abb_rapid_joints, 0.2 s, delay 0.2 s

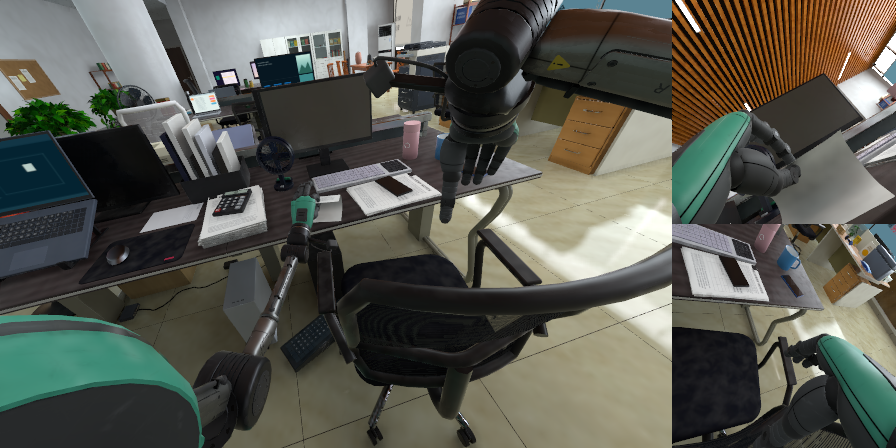R joints 110 12 -73 94 -119 100 -105, 529 70 1023, 0 0 -100, 100 0 0, 96, tips 15 -12 123, 21 106 124, 4 106 125, -13 107 122, -28 104 102. L joints 31 13 19 68 2 18 4, 702 489 818, 88 34 -33, -31 -11 -94, 25, tips 20 -38 125, 21 -51 123, 4 -106 125, -13 -107 122, -28 -105 102. Torso joints 165. Camera 180 48 1221, 65 47 -60, 50 -86 -12
T_ROB_R: MoveAbsJ [109.8,11.8,-73.5,93.8,-119.4,100.3,-105.1], vmax, fine, tool0;
T_ROB_R: g_MoveTo 96.0;
T_ROB_R: Set_thumb [14.9,-12.0,123.1];
T_ROB_R: Set_index [21.1,105.6,124.2];
T_ROB_R: Set_middle [3.9,106.3,125.3];
T_ROB_R: Set_ring [-12.6,106.7,121.6];
T_ROB_R: Set_little [-28.2,104.3,102.2];
T_ROB_L: MoveAbsJ [31.4,13.3,18.9,68.1,1.5,17.7,4.3], vmax, fine, tool0;
T_ROB_L: g_MoveTo 25.4;
T_ROB_L: Set_thumb [20.3,-38.5,124.6];
T_ROB_L: Set_index [20.6,-51.5,123.1];
T_ROB_L: Set_middle [4.0,-106.2,125.2];
T_ROB_L: Set_ring [-12.6,-106.7,121.7];
T_ROB_L: Set_little [-28.4,-104.7,102.1];
Set_torso [165.5];

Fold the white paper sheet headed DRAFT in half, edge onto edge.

T_ROB_L: MoveAbsJ [28.4,6.7,23.3,78.3,0.4,4.8,-0.7], vmax, fine, tool0;
T_ROB_L: g_MoveTo 10.0;
T_ROB_L: Set_thumb [20.5,-42.4,123.1];
T_ROB_L: Set_index [20.0,-47.1,120.7];
T_ROB_L: Set_middle [4.1,-106.7,124.9];
T_ROB_L: Set_ring [-12.5,-106.7,121.7];
T_ROB_L: Set_little [-27.9,-104.1,102.6];
